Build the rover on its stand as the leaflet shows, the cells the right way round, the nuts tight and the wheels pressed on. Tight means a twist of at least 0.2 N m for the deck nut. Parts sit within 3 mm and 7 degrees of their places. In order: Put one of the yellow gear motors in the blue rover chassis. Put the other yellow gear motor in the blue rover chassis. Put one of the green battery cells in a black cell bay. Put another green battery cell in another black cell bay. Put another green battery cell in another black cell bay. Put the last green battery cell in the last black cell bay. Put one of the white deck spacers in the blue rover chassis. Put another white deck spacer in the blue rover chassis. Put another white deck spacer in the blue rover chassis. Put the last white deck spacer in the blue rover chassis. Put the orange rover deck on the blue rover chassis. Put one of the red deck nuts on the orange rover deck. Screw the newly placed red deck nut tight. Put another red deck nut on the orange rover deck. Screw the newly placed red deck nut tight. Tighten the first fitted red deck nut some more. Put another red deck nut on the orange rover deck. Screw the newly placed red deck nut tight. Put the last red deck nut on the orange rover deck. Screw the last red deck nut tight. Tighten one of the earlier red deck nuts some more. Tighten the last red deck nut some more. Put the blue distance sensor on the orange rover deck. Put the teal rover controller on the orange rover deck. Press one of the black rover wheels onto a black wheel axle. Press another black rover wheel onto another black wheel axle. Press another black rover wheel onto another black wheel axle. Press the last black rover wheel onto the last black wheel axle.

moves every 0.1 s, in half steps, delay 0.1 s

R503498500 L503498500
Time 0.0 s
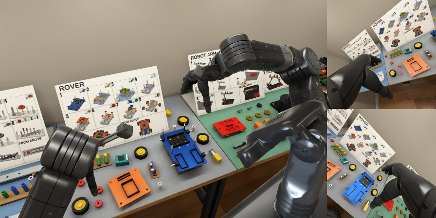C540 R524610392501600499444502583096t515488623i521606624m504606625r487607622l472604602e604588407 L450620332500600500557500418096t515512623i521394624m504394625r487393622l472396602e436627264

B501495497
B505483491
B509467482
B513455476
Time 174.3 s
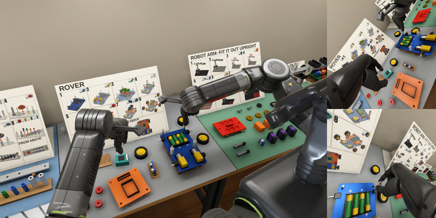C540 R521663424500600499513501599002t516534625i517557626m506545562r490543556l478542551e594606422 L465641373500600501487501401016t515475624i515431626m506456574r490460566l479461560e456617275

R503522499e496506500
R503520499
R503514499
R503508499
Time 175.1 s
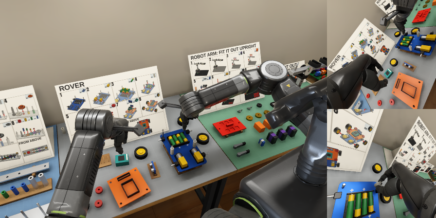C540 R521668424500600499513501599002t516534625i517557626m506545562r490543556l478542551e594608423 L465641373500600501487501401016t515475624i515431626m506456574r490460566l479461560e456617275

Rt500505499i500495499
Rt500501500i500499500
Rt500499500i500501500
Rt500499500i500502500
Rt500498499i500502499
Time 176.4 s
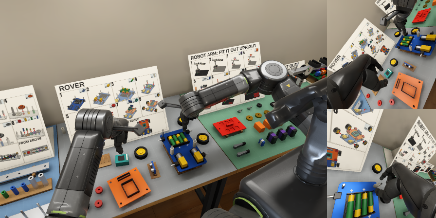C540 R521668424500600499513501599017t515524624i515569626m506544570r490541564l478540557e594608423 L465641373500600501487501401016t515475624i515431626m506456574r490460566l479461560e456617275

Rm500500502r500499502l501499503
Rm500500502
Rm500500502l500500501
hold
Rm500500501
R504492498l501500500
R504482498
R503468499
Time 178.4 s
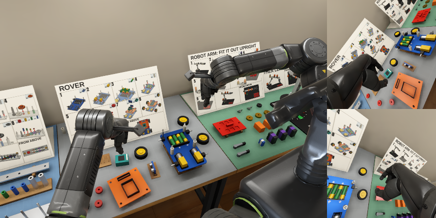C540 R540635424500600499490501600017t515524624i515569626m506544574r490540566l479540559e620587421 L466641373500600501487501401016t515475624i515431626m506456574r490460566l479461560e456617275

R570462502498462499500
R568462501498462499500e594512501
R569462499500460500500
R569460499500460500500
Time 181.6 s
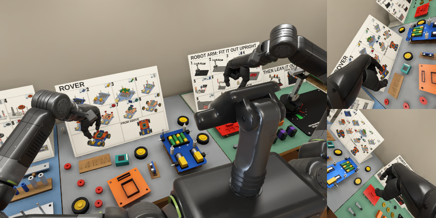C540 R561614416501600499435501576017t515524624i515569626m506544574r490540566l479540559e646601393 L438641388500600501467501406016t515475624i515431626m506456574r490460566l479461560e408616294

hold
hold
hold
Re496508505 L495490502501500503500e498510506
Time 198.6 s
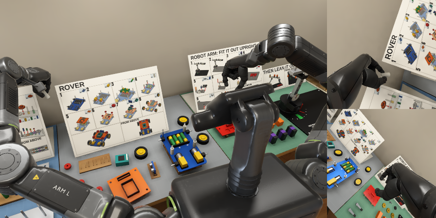C540 R559614416501600499435502576017t515524624i515569626m506544574r490540566l479540559e645603394 L385627426479595524467517407002t515466624i516443626m507455563r490457556l478458550e413608324

L516476465501500498500
L520474459
L528474449
L534474445
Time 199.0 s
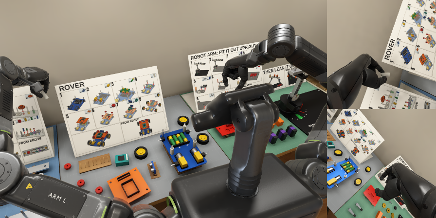C540 R559614416501600499435502576017t515524624i515569626m506544574r490540566l479540559e645603394 L388622419479595525468517407002t515466624i516443626m507455563r490457556l478458550e412607317

L526482461
Li502510497
hold
hold
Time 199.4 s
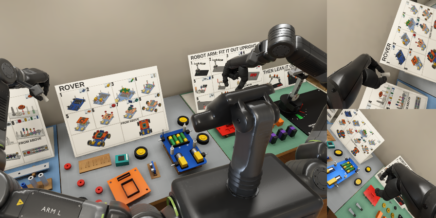C540 R559613416501600499435501576017t515524624i515569626m506544574r490540566l479540559e645603394 L392619411479595525468517407002t515466624i516443626m507455563r490457556l478458550e410608310

hold
hold
L501494496
hold
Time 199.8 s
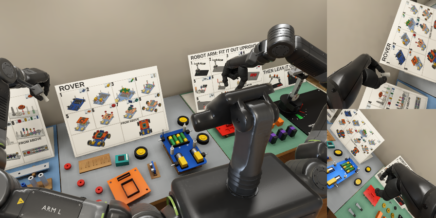C540 R559614416501600499435502576017t515524624i515569626m506544574r490540566l479540559e645603394 L392619412479595525468517407002t515466624i516443626m507455563r490457556l478458550e411608310

hold
L503496499
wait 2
L529492475501500503500
L558488454t502492498e494508448
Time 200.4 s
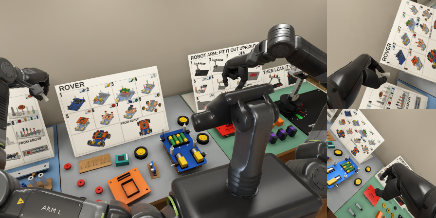C540 R559614416501600499435502576017t515524624i515569626m506544574r490540566l479540559e645603394 L392619412479595525468517407002t515466624i516443626m507455563r490457556l478458550e411608310

L582494444499504508500
L592506450499508513500
L602520458498512516500
L606524464498512516500
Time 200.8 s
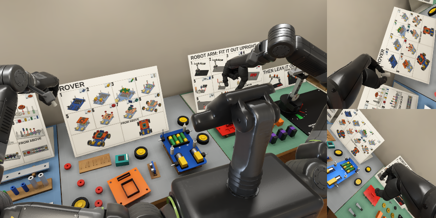C540 R559613416501600499435502576017t515524624i515569626m506544574r490540566l479540559e645602394 L405619403475593525465516408002t516466624i516443626m507455563r490457556l478458550e409611300

L608524469499512515500
L610524472499510515500
L612528481499510515500e503490499
L612532494499510513500
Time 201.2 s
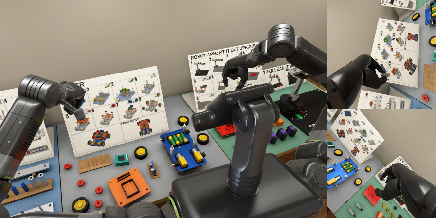C540 R559614416501600499435502576017t515524624i515569626m506544574r490540566l479540559e645603394 L426624396467590527456511411002t516466624i516443626m507455563r490457556l478458550e409615295

L612534509502508511500
L612536520503508510500
L608534525505506510500e514450557
L605534523505506510500
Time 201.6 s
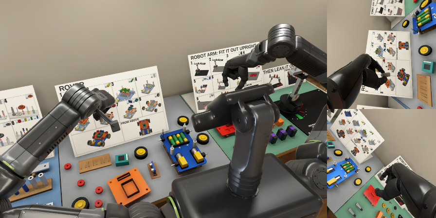C540 R560613416501600499435502576017t515524624i515569626m506544574r490540566l479540559e645603394 L447630397460587530451508413002t516466624i516443626m507455563r490457556l478458550e410609301

L604530521505506510500
L602530520503508510500
L602530524505508510500e544444592
L602532529505508510500
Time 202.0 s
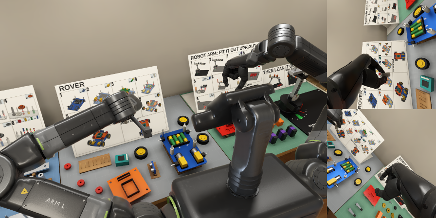C540 R560614416501600499435502576017t515524624i515569626m506544574r490540566l479540559e645603394 L467637402456583534447506416002t516466624i516443626m507455563r490457556l478458550e415599315

L599534527505506510500
L591536525505506510500e567466599
L579536524503504508500
L566534523
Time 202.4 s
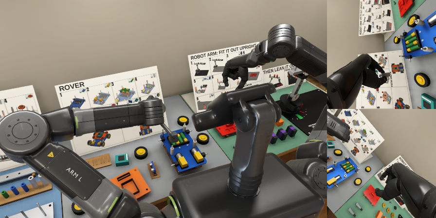C540 R560614417501600499435502576017t515524624i515569626m506544574r490540566l479540559e645602394 L486644408451579538443504418002t516466624i516443626m507455563r490457556l478458550e426589335

L550532521
L540528520
L527526515
L520524510500502500500
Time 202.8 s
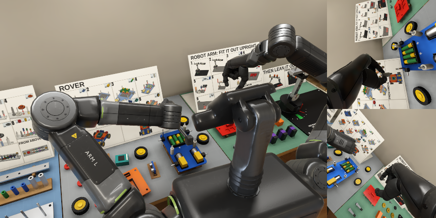C540 R560614417501600499435502576017t515524624i515569626m506544574r490540566l479540559e645603394 L498651413450578539442503418002t516466624i516443626m507455563r490457556l478458550e436589348

L509522505
L504520501e506506511
L498514499
L499508497
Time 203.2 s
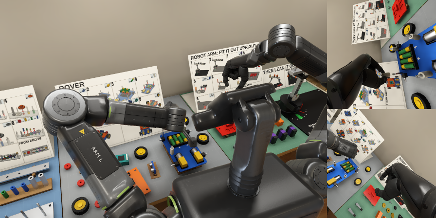C540 R560614416501600499435502576017t515524624i515569626m506544574r490540566l479540559e645603394 L500655414450578539442503419002t516466624i516443626m507455563r490457556l478458550e439591353

hold
hold
hold
hold
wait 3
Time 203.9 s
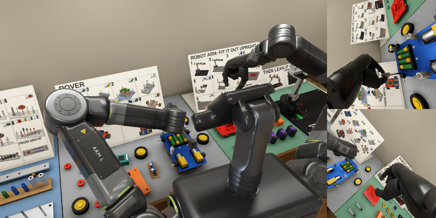C540 R560614416501600499435502576017t515524624i515569626m506544574r490540566l479540559e645603394 L500657414450578539441503419002t516466624i516443626m507455563r490457556l478458550e439591353

L496500499
hold
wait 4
L498500499
L496500499
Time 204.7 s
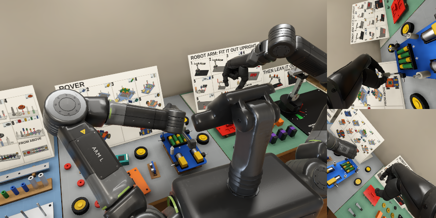C540 R560614416501600499435502576017t515524624i515569626m506544574r490540566l479540559e645603394 L500657415450578539441503419002t516466624i516443626m507455563r490457556l478458550e439591353

L496502499
L496504499
L498504499
hold
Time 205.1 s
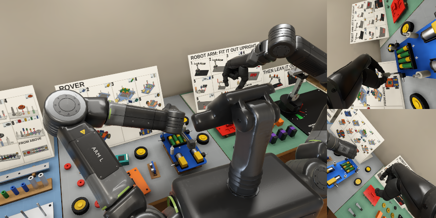C540 R560614416501600499435502576017t515524624i515569626m506544574r490540566l479540559e645603394 L500658415450577539441503419002t516466624i516443626m507455563r490457556l478458550e438592353

L501500498
L501502498
hold
hold
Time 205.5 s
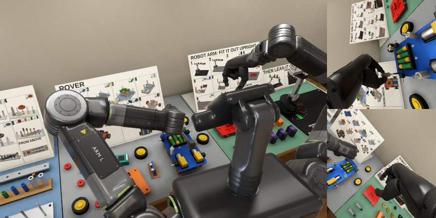C540 R560614416501600499435502576017t515524624i515569626m506544574r490540566l479540559e645603394 L500659415450578539441503419002t516466624i516443626m507455563r490457556l478458550e439592353

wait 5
L499500497
L499502497
L499504497
L499504497
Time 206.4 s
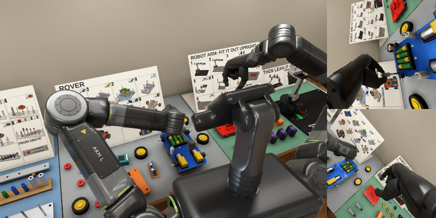C540 R560614416501600499435502576017t515524624i515569626m506544574r490540566l479540559e645603394 L500659415450578539441503419002t516466624i516443626m507455563r490457556l478458550e439593354

L499504497t500491497i501510496
L499504497
L499506497
L499510497
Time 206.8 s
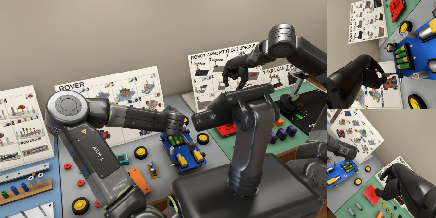C540 R560614416501600499435502576017t515524624i515569626m506544574r490540566l479540559e645603394 L500660415450578539441503419002t515467624i516444626m507455563r490457556l478458550e439593354

L499514497
L498516499
L496516499
L496518499
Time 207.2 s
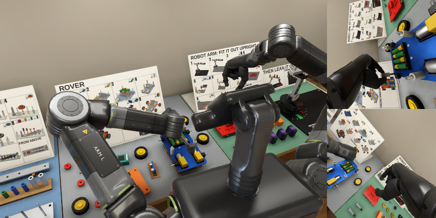C540 R560614416501600499435502576017t515524624i515569626m506544574r490540566l479540559e645603394 L500663415450578539441503419002t515467624i516444626m507455563r490457556l478458550e438595356

L496518499
L499518497
L501514498
L501510498e506500507
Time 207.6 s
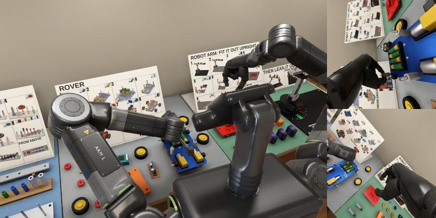C540 R560614416501600499435501576017t515524624i515569626m506544574r490540566l479540559e645603394 L499667415450578539441503419002t515467624i516444626m507455563r490457556l478458550e438598357

L499504497
hold
hold
hold
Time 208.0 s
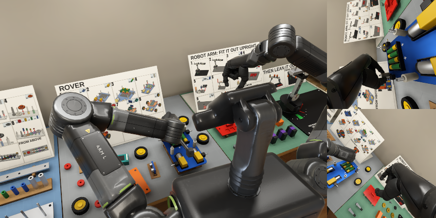C540 R560614416501600499435502576017t515524624i515569626m506544574r490540566l479540559e645602394 L499668415450577539441503419003t515467624i516444625m507455563r490457556l478458550e439597358

hold
Lt501495499i501504499
Lt499500500i500500501
Lt500501500i500499500
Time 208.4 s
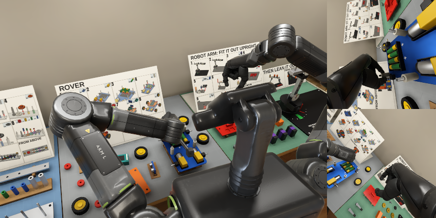C540 R560614417501600499435502576017t515524624i515569626m506544574r490540566l479540559e645602394 L499668415450578539441503419003t515467624i516443626m507455563r490457556l478458550e439598358

Lt500502500i500499499
Lt500502500i500498499
Lt500503500i499497500
Lt500508500i499489500m500502503r500501502l500501503
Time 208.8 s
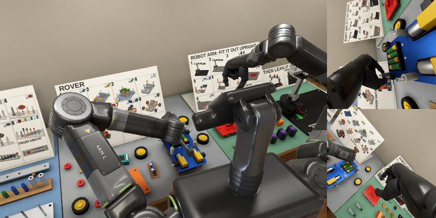C540 R560614417501600499435502576017t515524624i515569626m506544574r490540566l479540559e645602394 L499668415450578539441503419006t515469624i516442625m507455563r490457556l478458550e439597358

Lt500506500m500501504r500502506
Lt500503500m500501507r500501505l501502506
Lr500501503l500501503
Lr500500502
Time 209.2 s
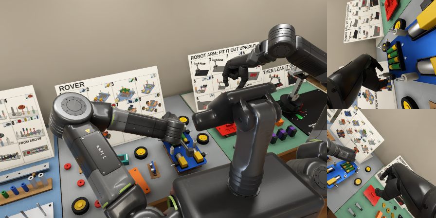C540 R560614416501600499435502576017t515524624i515569626m506544574r490540566l479540559e645602394 L499668415450578539441503419017t515475624i515431625m507456568r490459561l479460555e439598358

Lm500500502r500500502l500500502
Lm500500502r500500502
Lr500500502
Lm499500502r500500502l500500502
Lm499500502r500500502
Lm500500502
Lr500501501l501501501
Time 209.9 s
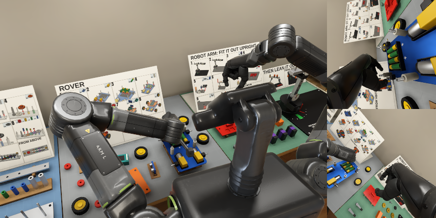C540 R560614416501600499435502576017t515524624i515569626m506544574r490540566l479540559e645602394 L499668415450578539441503419016t515475624i515431625m506457574r490459565l478460559e439598358

L501494498
L501488498
L501478498
L499470497
L499464497
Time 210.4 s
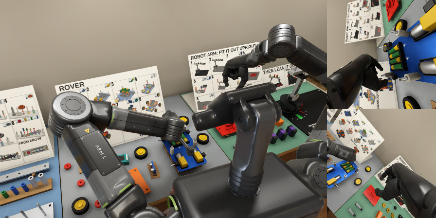C540 R560614417501600499435502576017t515524624i515569626m506544574r490540566l479540559e645602394 L500666415450577539441503419016t515475624i515431625m507457574r490460566l479461560e439597357

L499464497
L499472497
L499480497
hold
